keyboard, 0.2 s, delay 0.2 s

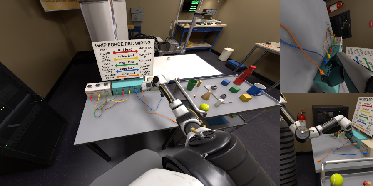R 41 572 595, -14 83 55, -97 -1 -24, 13, tips 15 27 125, 15 67 125, 7 43 72, -10 41 65, -22 39 58. Base. Camera 650, 0 71 70, 100 0 0

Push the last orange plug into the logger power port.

> d15 r2 s22 i1 e12 x1
